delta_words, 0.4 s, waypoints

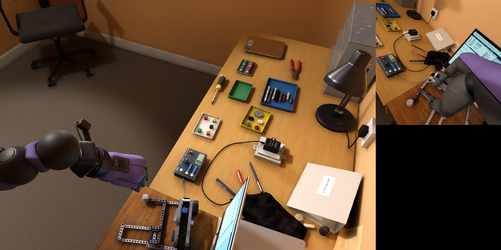R -129 637 382, -2 98 21, 100 1 5, 9, tips 15 28 122, 15 66 123, 7 36 87, -9 31 78, -18 32 71. Base. Camera 1584, 1 75 66, 100 -1 0

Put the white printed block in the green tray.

R down 39 cw 1t500500500i500500500m500500500r500500499l501500501
